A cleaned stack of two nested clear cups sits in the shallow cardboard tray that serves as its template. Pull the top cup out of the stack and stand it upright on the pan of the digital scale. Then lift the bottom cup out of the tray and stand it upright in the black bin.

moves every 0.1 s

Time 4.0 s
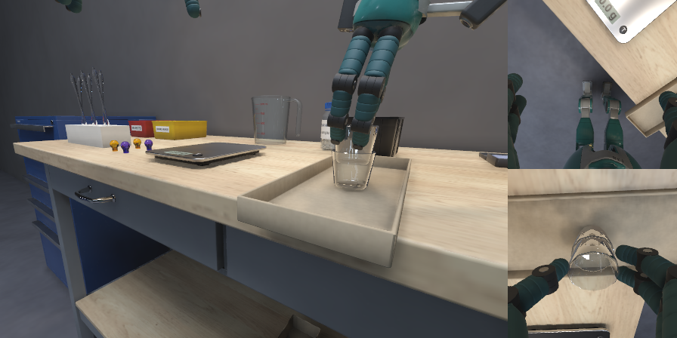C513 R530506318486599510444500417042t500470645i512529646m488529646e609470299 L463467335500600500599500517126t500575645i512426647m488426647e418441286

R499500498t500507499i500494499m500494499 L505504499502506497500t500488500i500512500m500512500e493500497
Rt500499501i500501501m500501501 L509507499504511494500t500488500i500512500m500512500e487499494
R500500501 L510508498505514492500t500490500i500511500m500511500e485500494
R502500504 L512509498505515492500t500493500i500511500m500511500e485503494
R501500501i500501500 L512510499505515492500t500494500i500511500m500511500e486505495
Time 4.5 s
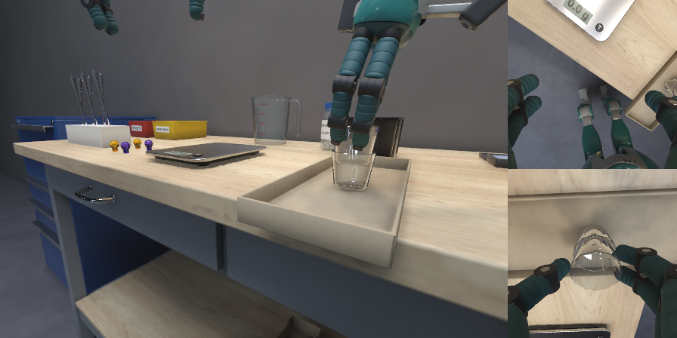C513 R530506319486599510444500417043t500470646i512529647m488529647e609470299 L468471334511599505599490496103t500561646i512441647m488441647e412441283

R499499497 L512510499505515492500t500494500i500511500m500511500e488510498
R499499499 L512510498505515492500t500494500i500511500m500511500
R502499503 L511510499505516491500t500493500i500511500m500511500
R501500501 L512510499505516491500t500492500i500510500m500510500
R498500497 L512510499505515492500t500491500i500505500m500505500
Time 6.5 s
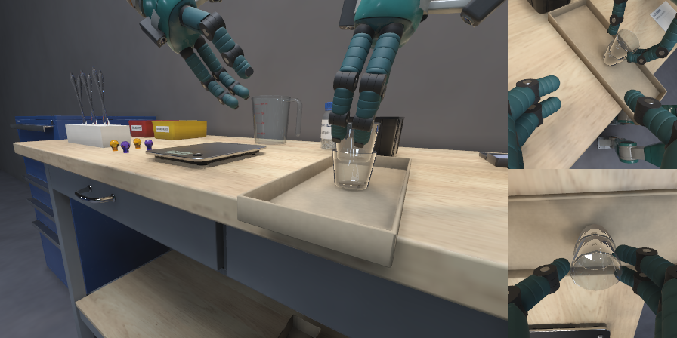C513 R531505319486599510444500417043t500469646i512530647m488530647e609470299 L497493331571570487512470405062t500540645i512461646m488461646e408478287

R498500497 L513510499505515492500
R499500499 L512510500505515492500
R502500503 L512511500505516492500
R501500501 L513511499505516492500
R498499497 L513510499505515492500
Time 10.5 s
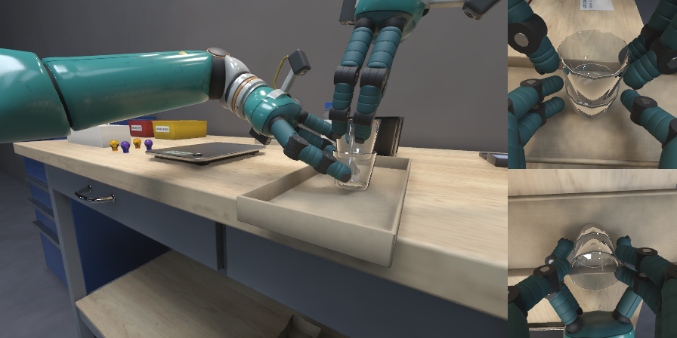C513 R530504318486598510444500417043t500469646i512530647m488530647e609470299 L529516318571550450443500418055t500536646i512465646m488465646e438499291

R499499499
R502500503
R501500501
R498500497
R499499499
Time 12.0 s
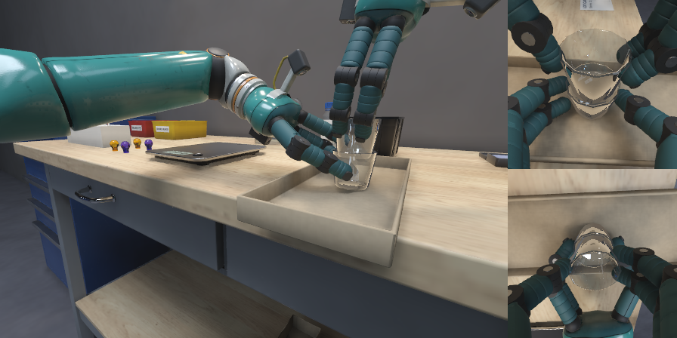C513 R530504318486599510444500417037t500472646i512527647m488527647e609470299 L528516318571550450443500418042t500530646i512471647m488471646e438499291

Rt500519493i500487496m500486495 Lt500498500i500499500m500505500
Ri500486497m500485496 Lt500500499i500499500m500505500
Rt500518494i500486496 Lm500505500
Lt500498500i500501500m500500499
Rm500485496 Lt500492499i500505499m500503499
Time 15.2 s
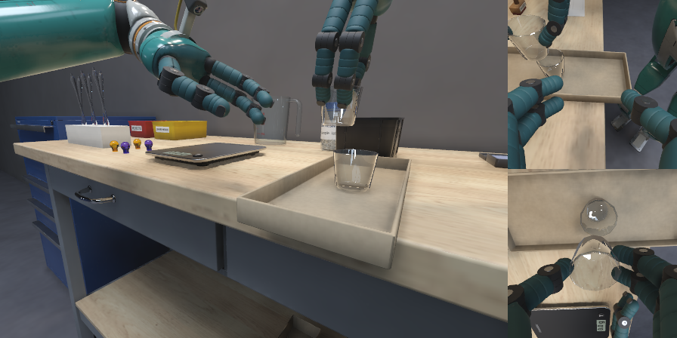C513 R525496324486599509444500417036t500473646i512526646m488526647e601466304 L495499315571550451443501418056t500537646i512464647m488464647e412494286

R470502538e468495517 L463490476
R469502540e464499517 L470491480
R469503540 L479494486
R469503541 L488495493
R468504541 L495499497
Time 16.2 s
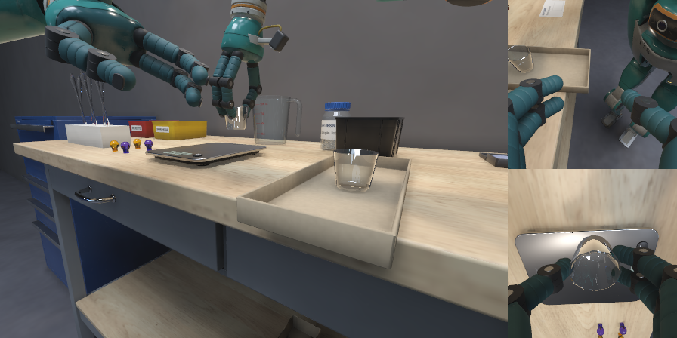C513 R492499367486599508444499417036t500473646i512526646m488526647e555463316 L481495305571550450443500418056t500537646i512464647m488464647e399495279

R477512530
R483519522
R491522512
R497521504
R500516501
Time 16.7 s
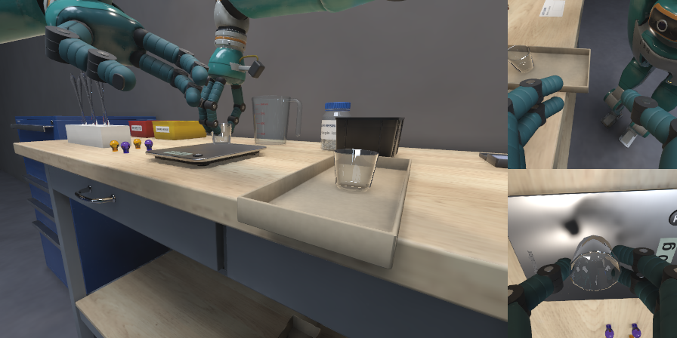C513 R485508377486599509444499417036t500473646i512526646m488526647e538464313 L481495305571550450443500418056t500537646i512464647m488464647e399495279

R500509500501500500500
R500504500
hold
hold
Rt500506498i500496499m500495499
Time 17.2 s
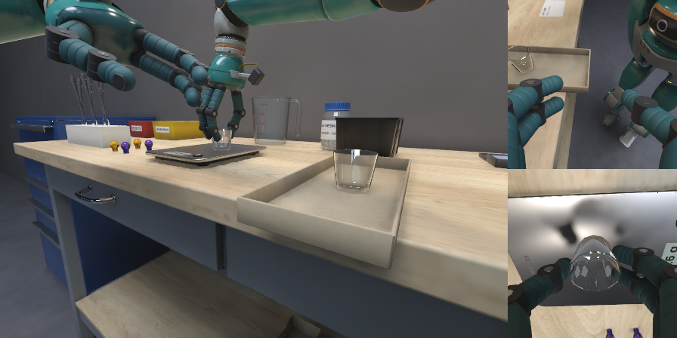C513 R484510377486598510444500417036t500473646i512526646m488526647e539465314 L481495305571550451443500418056t500537646i512464647m488464647e399495279

Rt500501500i500499500m500499500
Rt500499500i500501500m500501500
Rt500498500i500502500m500502500
Rt500497500i500504500m500504500
Rt500494500i500506500m500506500
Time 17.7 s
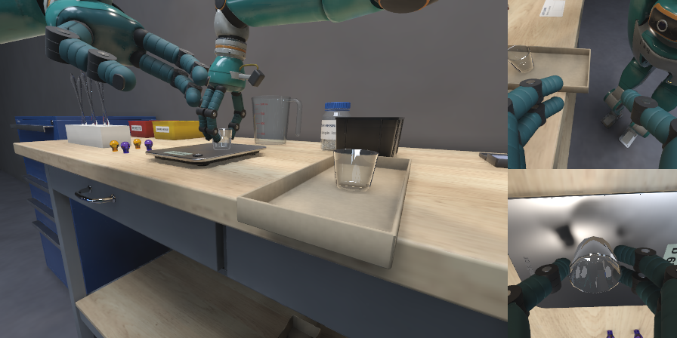C513 R485510377486599510444500417041t500471646i512528646m488528647e539466314 L481495305571550450443500418056t500537646i512464647m488464647e399495279

Rt500492500i500507500m500508500
Rm500506500
hold
hold
R500497500t500496500i500504501m500504500
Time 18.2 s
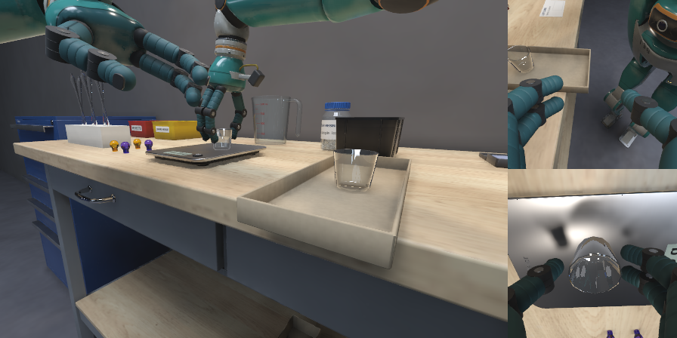C513 R485510377486599510444500417055t500463646i512535646m488536647e539466314 L481495305571550450443500418056t500537646i512464647m488464647e399495279

R500489500
R501480498499500499500m500503500
R506472492499500498500i500502500
R511472485499500498500
R519484477498500498500
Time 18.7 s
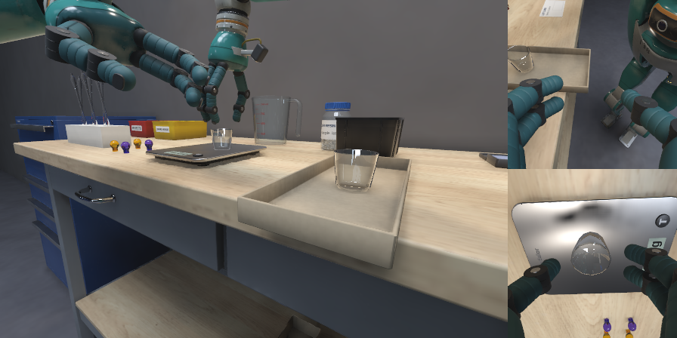C513 R487499373488599509444501417062t500460646i512539647m488539647e542460314 L481495305571550451443500418056t500537646i512464647m488464647e399495279

R523496471498500498500
R526501467498500498500
R529502463498500498500
R531502460497500498500e549503497
R533502458497500497500e546497494
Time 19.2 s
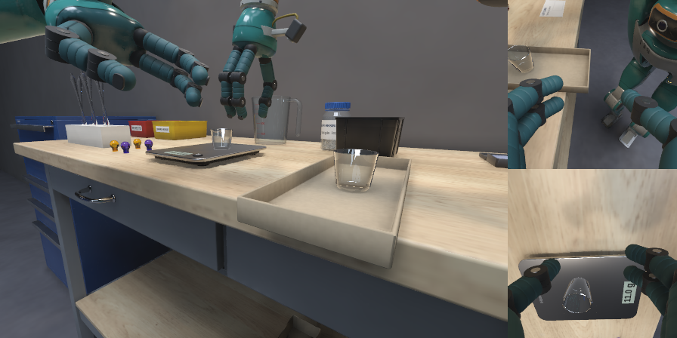C513 R502499355492599507443501418062t500460646i512539647m488539647e569463315 L481495305571550451443500418056t500537646i512464647m488464647e399495279

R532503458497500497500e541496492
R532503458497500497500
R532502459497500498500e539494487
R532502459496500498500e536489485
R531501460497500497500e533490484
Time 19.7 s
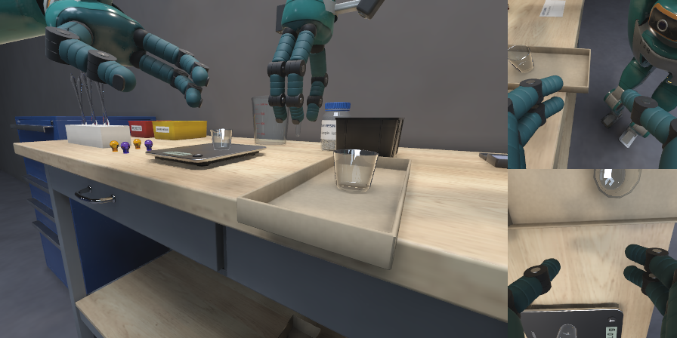C513 R519500332496600503443501418062t500460646i512539647m488539647e591460309 L481495305571550451443500418056t500537646i512464647m488464647e399495278

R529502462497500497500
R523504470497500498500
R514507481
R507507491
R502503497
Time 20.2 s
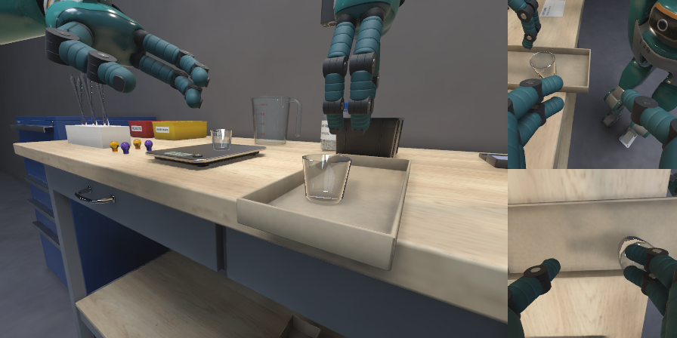C513 R530503318500600501443500418062t500460646i512539647m488539647e602459303 L481496305571550451443500418056t500537646i512464647m488464647e399495278

R500501499
hold
hold
R493501495
R486503488
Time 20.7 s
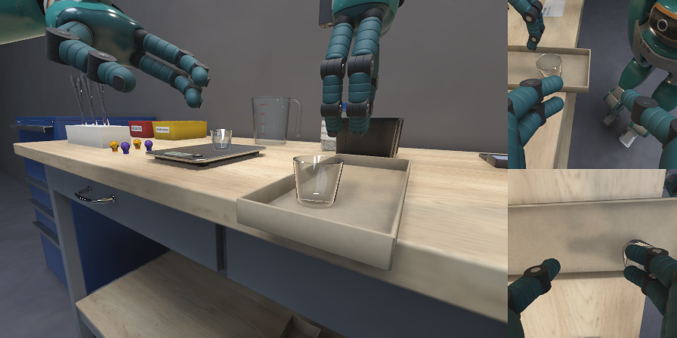C513 R528503316500600500443500418062t500460646i512539647m488539647e601459303 L481495305571550451443500418056t500537646i512464647m488464647e399495278

R477504481
R472505477
R476504480
R484504486
R492510493
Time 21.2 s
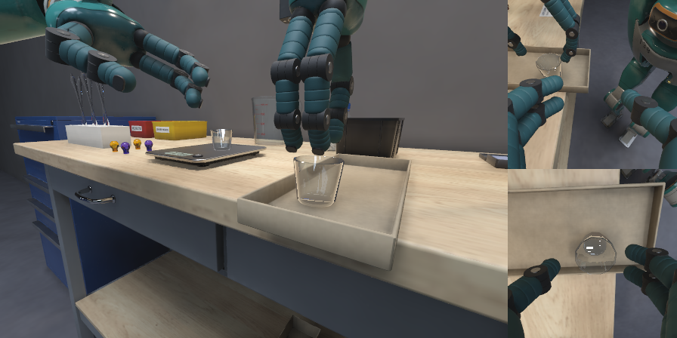C513 R517506307500600501443500418062t500460646i512539647m488539647e591460309 L481495305571550450443500418056t500537646i512464647m488464647e399495278

R498516498
R500518500
R500516500
R500510500
hold
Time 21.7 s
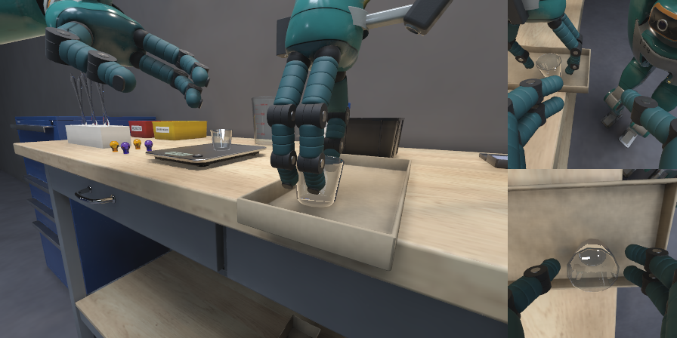C513 R517514307500600500443500418062t500460646i512539647m488539647e591464309 L481495305571550451443500418056t500537646i512464647m488464647e399495278

hold
Rt500504500i500496500m500496500
Rt500505500i500495500m500495500
Rt500505500m500495500
Rt500505500i500495500m500495500
Rt500505500i500495500m500495500
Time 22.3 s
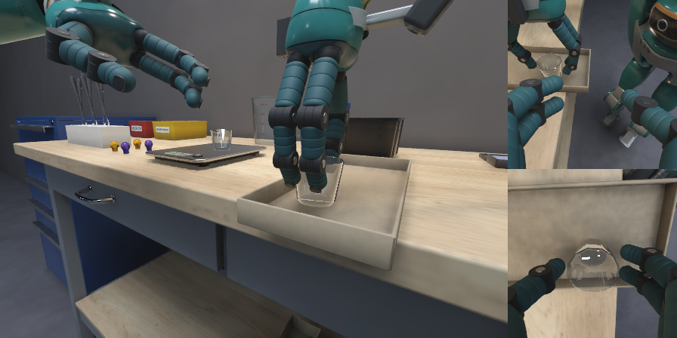C513 R517513307500600500443500418051t500465646i512534647m488533647e591464309 L481495305571550451443500418056t500537646i512464647m488464647e399495278

Rt500506500i500495500m500495500
Rt500506500i500494500m500495500
Rt500506500i500494500m500495500
Rt500506500i500494500m500494500
Rt500506500i500494500m500494500
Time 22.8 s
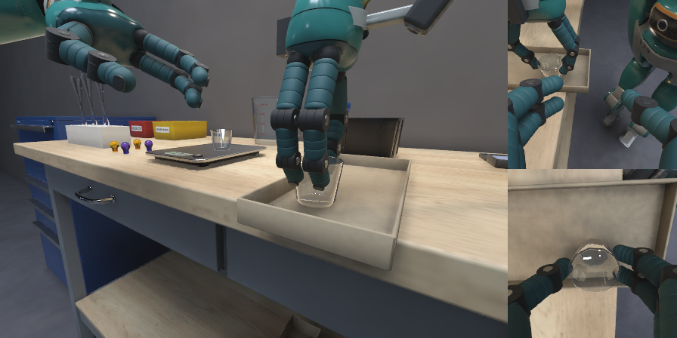C513 R517513307500600500443500418037t500473646i512526647m488527647e591464309 L481495305571550451443500418056t500537646i512464647m488464647e399495278

Rt500502499i500498499m500499499
Rt500505498i500496499m500497499
Rt500509497i500494498m500494498
Rt500510497i500493498m500492498
hold
Ri500493498
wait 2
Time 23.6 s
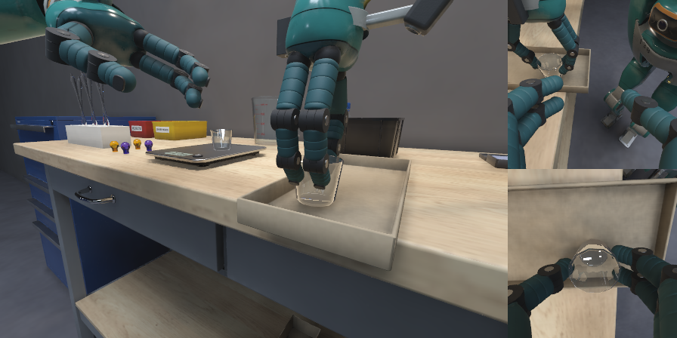C513 R517513307500600500443500418036t500474645i512526647m488527646e591464309 L481495305571550450443500418056t500537646i512464647m488464647e399495278

R500492500
R501482502
R505472509
R511466516e507482494
R516464523e509481492
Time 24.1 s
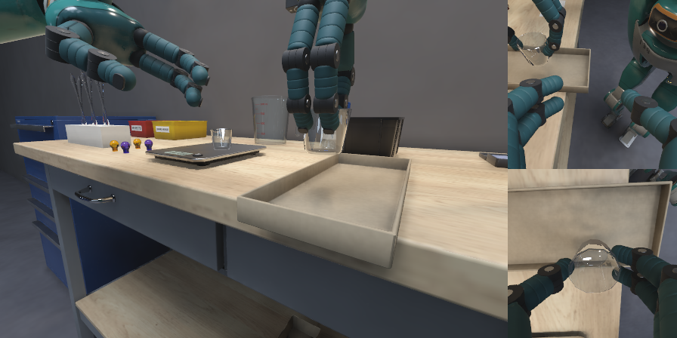C513 R520500312500600500443500418036t500474645i512526647m488527646e593458308 L481495305571550450443500418056t500537646i512464647m488464647e399495279

R519465529500500499500e510483492
R522470534e511481489
R525479537e511485490
R527487540
R527494541e507497495
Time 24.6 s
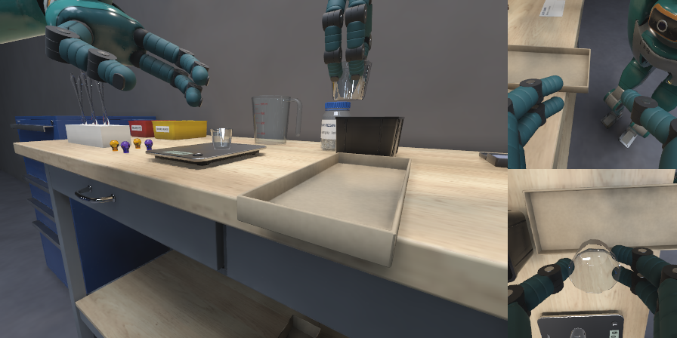C513 R533487331500600499443500418035t500474645i512526647m488527646e598451303 L481495305571550450443500418056t500537646i512464647m488464647e399495279

R528498542e505493495
R528500542
R528501542
R528502542
R528502542
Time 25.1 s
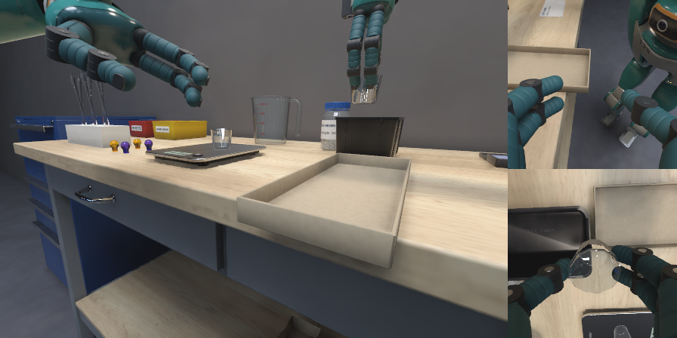C513 R549488354500600499443499418035t500474645i512526647m488527646e599451303 L481495305571550451443500418056t500537646i512464647m488464647e399495279

R528502542
R526501540
R523501536
R517501527
R510501517
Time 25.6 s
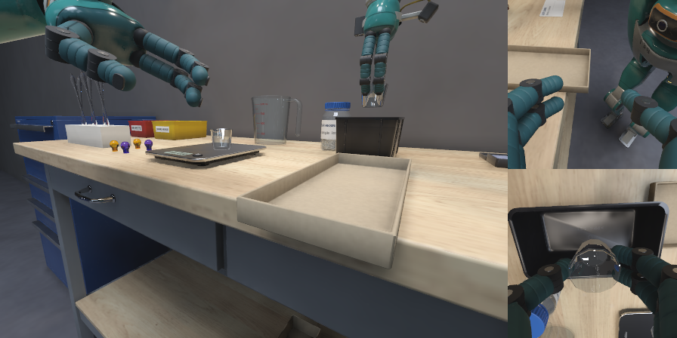C513 R561488373500600499443499418035t500474645i512526647m488527646e591452307 L481495305571550451443500418056t500537646i512464647m488464647e399495279

R505500508
R501500503
hold
hold
R500508497
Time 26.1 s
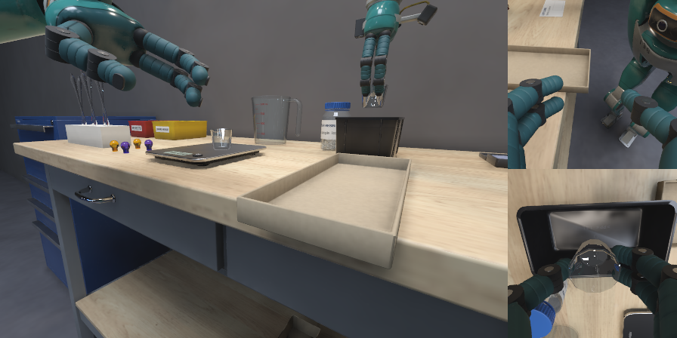C513 R562488374500600500443500418035t500474645i512526647m488527646e589452308 L481495305571550451443500418056t500537646i512464647m488464647e399495279

R500517495
R500526495500501500500
R500531496
R500534497
R500534499
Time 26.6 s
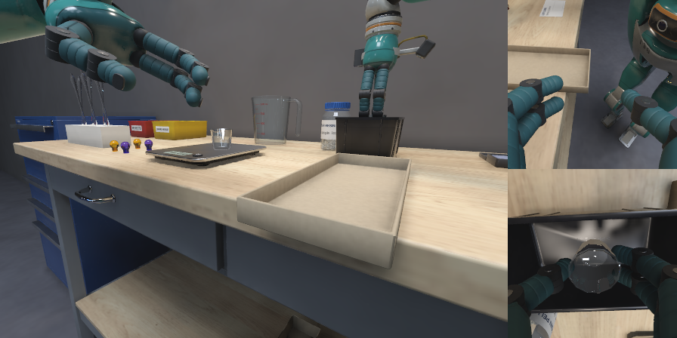C513 R562504372501600500443500418035t500474645i512526646m488527646e595458306 L481495305571550451443500418056t500537646i512464647m488464647e399495279

R501528500
R500521500
R500514500
R500510500
R500505500
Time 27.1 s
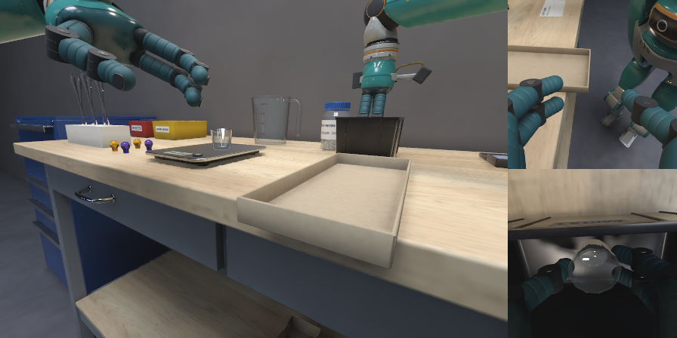C513 R562513372500600500443500418035t500474645i512525646m488527646e597463306 L481495305571550451443500418056t500537646i512464647m488464647e399495279

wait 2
Rt500507498i500495499m500495499
Rt500502500i500498500m500498500
Rt500499500i500501500m500501500
Rt500498500i500502500m500502500
Rt500497500i500504500m500504500
Rt500496500i500505500m500505500
Rt500492500i500508500m500508500
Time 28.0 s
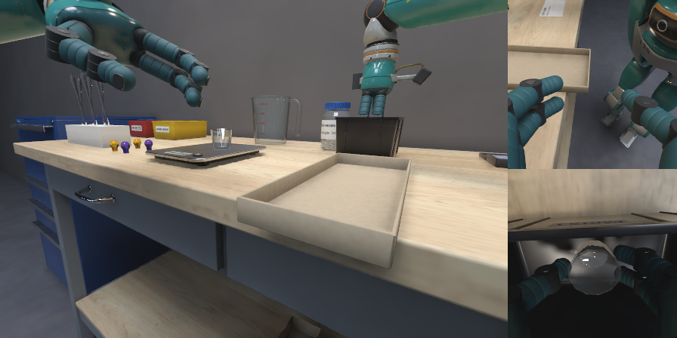C513 R562514372500600500443500418042t500470646i512529647m488530646e597463306 L481495305571550450443500418056t500537646i512464647m488464647e399495279

Ri500507500m500506500
hold
hold
R500498500
R500491500
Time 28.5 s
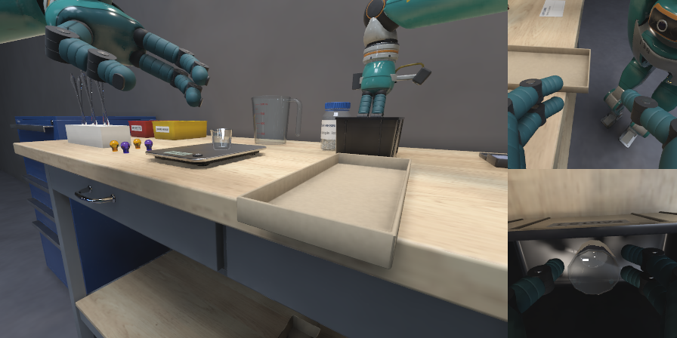C513 R562513372500600500443500418055t500464646i512535647m488536646e597463306 L481495305571550451443500418056t500537646i512464647m488464647e399495279

R500483500
R500472500
R500463500
R499457499
R497456496
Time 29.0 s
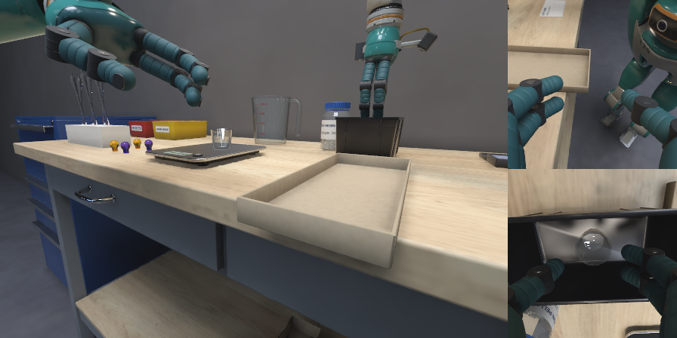C513 R562497372500600500443500418055t500463646i512535647m488536646e594456306 L481495305571550450443500418056t500537646i512464647m488464647e399495279

R492461489
R487468482e501482494
R488478483e503483493
R491486487e502488495
R495494493e501493497
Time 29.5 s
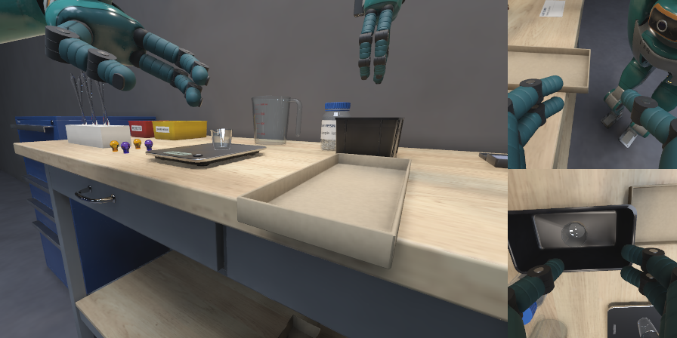C513 R557481364500600501443501418055t500463646i512535647m488536646e594447304 L481495305571550450443500418056t500537646i512464647m488464647e399495279

hold
hold
hold
hold
hold
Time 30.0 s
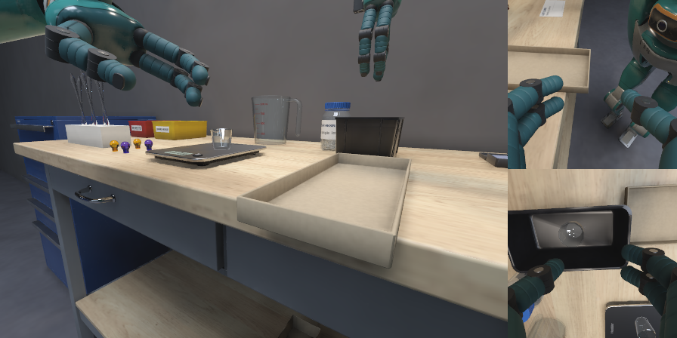C513 R556481364500600500443500418055t500463646i512535647m488536646e594446304 L481495305571550450443500418056t500537646i512464647m488464647e399495279

hold
hold
hold
hold
hold
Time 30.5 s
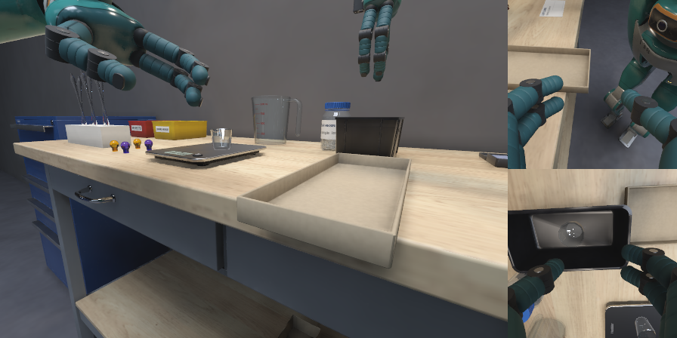C513 R556481364500600500443500418055t500463646i512535647m488536646e594446304 L481495305571550451443500418056t500537646i512464647m488464647e399495279

done
